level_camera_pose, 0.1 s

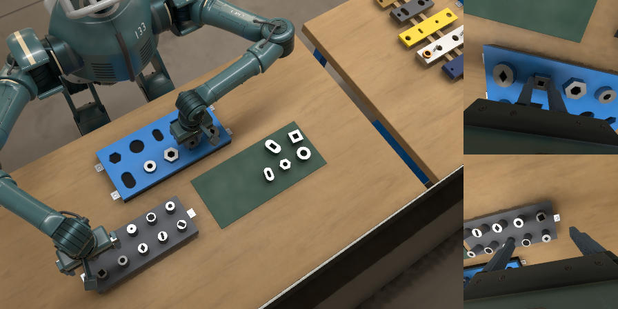R -258 1121 223, 0 100 0, -84 0 -54, 110. L -39 1203 578, 0 100 1, -84 0 -55, 27. Base. Camera 1253, 6 91 41, 100 -6 0
R435780306500600500416500446110 L490801395500600501416500445027 B500500500

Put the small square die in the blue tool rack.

L490801394500600500416500445042
